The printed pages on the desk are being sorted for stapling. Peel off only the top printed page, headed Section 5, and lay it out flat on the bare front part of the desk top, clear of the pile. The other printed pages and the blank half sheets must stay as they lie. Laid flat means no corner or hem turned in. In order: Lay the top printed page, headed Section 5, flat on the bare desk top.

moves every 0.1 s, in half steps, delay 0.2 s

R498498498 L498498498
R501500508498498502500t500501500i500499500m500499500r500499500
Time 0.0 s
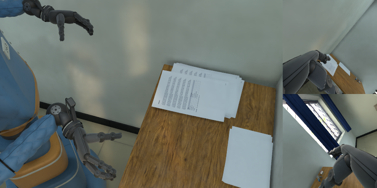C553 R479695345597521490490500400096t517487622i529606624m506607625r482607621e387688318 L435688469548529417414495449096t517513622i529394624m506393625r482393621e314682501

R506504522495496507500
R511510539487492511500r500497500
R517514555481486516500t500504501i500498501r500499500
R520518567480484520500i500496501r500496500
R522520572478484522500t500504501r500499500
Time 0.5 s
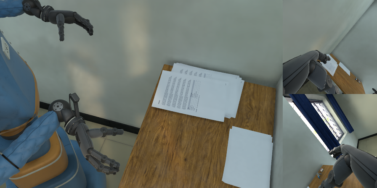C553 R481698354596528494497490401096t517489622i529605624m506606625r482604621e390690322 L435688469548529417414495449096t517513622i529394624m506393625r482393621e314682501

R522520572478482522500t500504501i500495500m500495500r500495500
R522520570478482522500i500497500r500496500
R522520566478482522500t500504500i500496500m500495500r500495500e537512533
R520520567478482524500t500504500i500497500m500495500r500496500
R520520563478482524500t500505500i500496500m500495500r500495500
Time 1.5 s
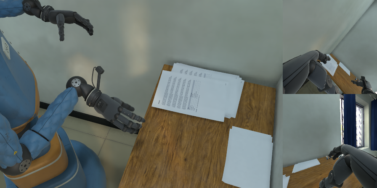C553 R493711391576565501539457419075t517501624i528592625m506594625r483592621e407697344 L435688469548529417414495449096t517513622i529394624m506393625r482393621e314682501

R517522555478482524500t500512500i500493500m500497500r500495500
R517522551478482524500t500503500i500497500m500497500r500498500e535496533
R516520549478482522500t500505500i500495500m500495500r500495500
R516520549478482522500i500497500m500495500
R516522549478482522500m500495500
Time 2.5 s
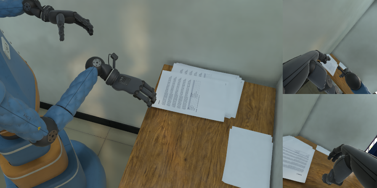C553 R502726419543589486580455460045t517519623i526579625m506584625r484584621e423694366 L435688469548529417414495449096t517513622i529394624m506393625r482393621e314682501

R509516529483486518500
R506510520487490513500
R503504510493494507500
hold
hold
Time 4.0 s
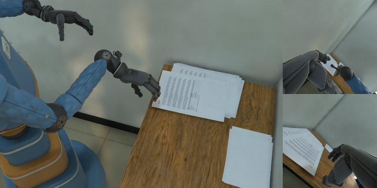C553 R504730426532592477589462475056t516511624i527584625m506584625r484584621e428690373 L435688469548529417414495449096t517513622i529394624m506393625r482393621e314682501

R546526494512506517500
R554534493514508523500e546474518
R554540493516508527500e556468517
R547540492518508526500e550466518
R532536493516508525500e538470519
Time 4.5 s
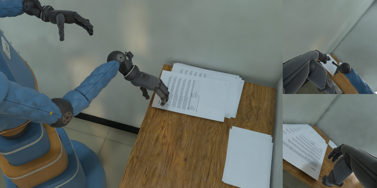C553 R514737425517597484592479468056t516511624i527584625m506584625r484584621e438685378 L435688469548529417414495449096t517513622i529394624m506393625r482393621e314682501

R518528496514508521500e533474513
R510524497509504511500
R504518496
R500508496
R498500498
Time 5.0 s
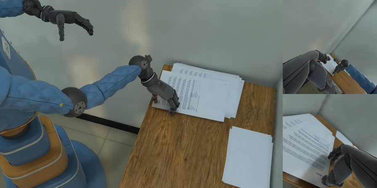C553 R520747425498600495592500461056t516511624i527584625m506584625r484584621e445679381 L435688469548529417414495449096t517513622i529394624m506393625r482393621e314682501

hold
R498498498
hold
R500500498
R500500498500502500500
R500500498
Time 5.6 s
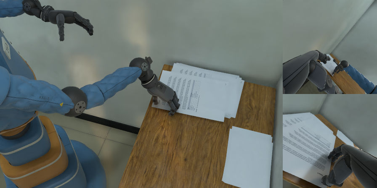C553 R520748425499600495592499461056t516511624i527584625m506584625r484584621e445679381 L435688469548529417414495449096t517513622i529394624m506393625r482393621e314682501

hold
R498500498
R498500498
R498500498
R498500496
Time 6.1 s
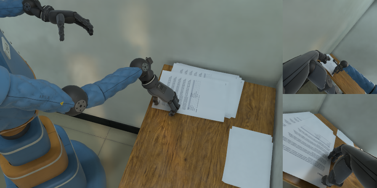C553 R521749425498600495592500461056t516511624i527584625m506584625r484584621e445679382 L435688469548529417414495449096t517513622i529394624m506393625r482393621e314682501

R495500488500496500500
R492500479500492500500
R485500465500486500500
R478502454500480500500t501499500
R467502449500472500500
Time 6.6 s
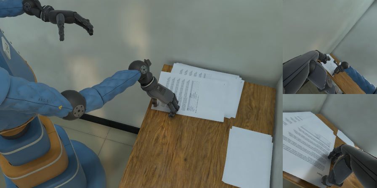C553 R519749421499600495594499466056t516511624i527584625m506584625r484584621e443683375 L435688469548529417414495449096t517513622i529394624m506393625r482393621e314682501

R462502451500470502500t500499500
R456500460501474506500
R455500472501480508500i500499500
R461500485501488506500
R467502493
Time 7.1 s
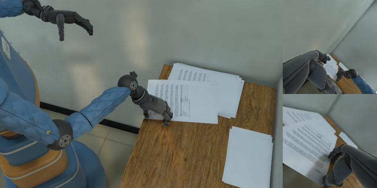C553 R509749410497600496599502489058t517510624i527585625m506584625r484584621e434691356 L435688469548529417414495449096t517513622i529394624m506393625r482393621e314682501

R480504498i500497500
R492504499498500502500
R496502498
Ri500496500
Re495502507
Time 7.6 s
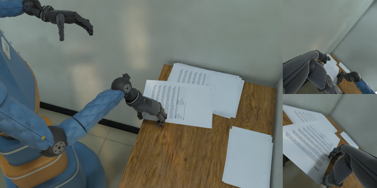C553 R505749410497600495600503491058t517510624i527585624m506584625r484584621e431692354 L435688469548529417414495449096t517513622i529394624m506393625r482393621e314682501

L498502498
Ri500496501e496512504 L500510498e503506508
R496500498e498522502 L500518498e503516512
Re498532500 L500524500e501524510
Ri500496500e500534502 L498526500e501528510
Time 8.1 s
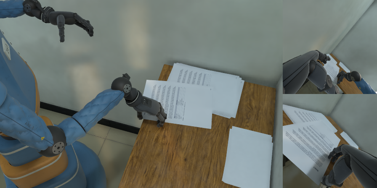C553 R505749410497600495600503491057t517510624i527584625m506584625r484584621e430695355 L435691469548529417414495449096t517513622i529394624m506393625r482393621e314683502

Re500538502 L498532498e501532508
Re500540504 L498536498e503534508
Re502540504 L500536498e503534508
Re504538504 L500534498e503534508
R498502498i500498499e505536506 L498530498e503532508
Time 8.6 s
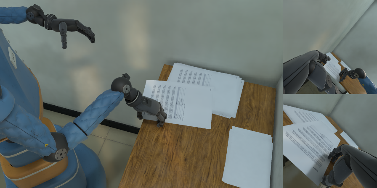C553 R505749410497600495600503491057t517510624i527583625m506584625r484584621e430705355 L435701469548529417414495449096t517513622i529394624m506393625r482393621e314692504

Re505532506 L498526498e501526506
R496504498e504524504 L498522498e503520506
Ri500499500e502516504 L498514498e503512506
L498506498e503506506
R498502498 L500500498
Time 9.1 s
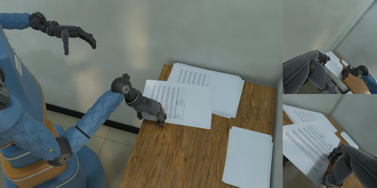C553 R505749410497600495600503491057t517510624i527583624m506584625r484584621e431713356 L435708469548529417414495449096t517513622i529394624m506393625r482393621e314698506

Ri500499501
hold
hold
R498496498500500498500
R498486498499500492500
R496474500499502484500r500498500
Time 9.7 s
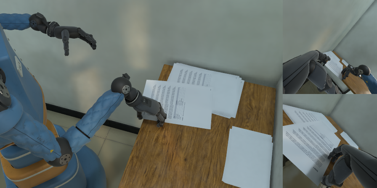C553 R505749410497600495600502491057t517510624i527582625m506584625r484584621e430714356 L435708469548529417414495449096t517513622i529394624m506393625r482393621e314699506

R489468513498502474500t500504500i500498500m500499500r501493500
R483470530497502466500t500502500i500499500m500498500r500498500
R477476554497500464500t500503500m500499500
R474484573499500466500t500505500i500497500m500498500r500501500
R473492579499502466500t500501500i500499500m500499500r500499500
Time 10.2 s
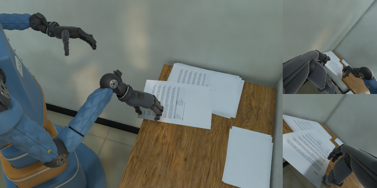C553 R503742417522597493597477490053t517512624i527581625m506582625r484581621e425715357 L435708469548529417414495449096t517513622i529394624m506393625r482393621e314699506

R473502577497502464500t500504500i500497500m500498500r500498500
R474518565497502464500t500501500i500499500m500498500r500498500
R476532550499502464500t500502500i500498500m500499500r500497500
R480540528499500464500t500506499i500495499m500498499
R485542509499500466500t500503500i500497500m500495500r500497500
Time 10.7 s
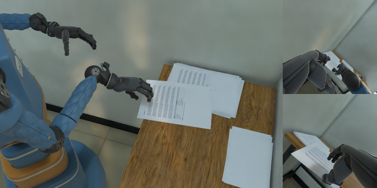C553 R497744435553584490584446489047t517515624i526578625m506580625r485579621e421715369 L435708469548529417414495449096t517513622i529394624m506393625r482393621e314699506

R492536497499500466500t500503500i500498500m500498500e517494511
R502528496499500466500i500499500r500498500e532488517
R515516493497502466500t500499500m500500501r500498500e537486527
R523506492497502468500t500503500i500496500m500498500r500495500e535482533
R525498492500502474500t500501500i500498500r500498500e531482531
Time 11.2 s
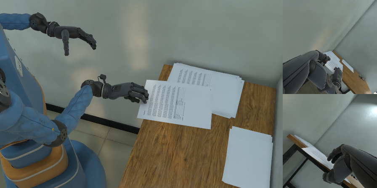C553 R497753436578562488561422491040t517519624i526574625m506578625r485575621e425713374 L435708469548529417414495449096t517513622i529394624m506393625r482393621e314699506

R521494492500500480500t500504500i500495500m500494500r500495500e522486524
R515490493499500490500t500504500i500495500m500495500r500495500e517492509
R510484495t500507500i499495500m500493500e514496495
R504484496t500504500i499495500m500494500r500495500e509500491
R498486498t500506500i499494500m500493500r500495500e505502492
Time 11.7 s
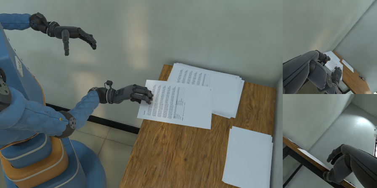C553 R503751435586549487548413491029t517524624i525568625m506571625r485568621e431710378 L435708469548529417414495449096t517513622i529394624m506393625r482393621e314699506

R496486498i499494500r500495500
R498486498i499494500m500494500r500495500
R498488498t500504500i499494500m500494500r500495500
R498490498t500504500i499494500m500494500r500495500
R498490498t500505500i499494500m500494500r500494500
